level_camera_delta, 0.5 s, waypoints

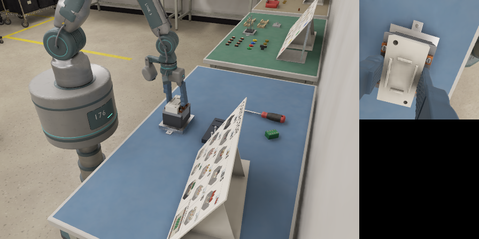R -49 623 1035, 1 100 0, -90 1 43, 53. Base. Camera 732, -1 57 82, 100 2 0

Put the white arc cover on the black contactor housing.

R499500502499500501515 B500500500
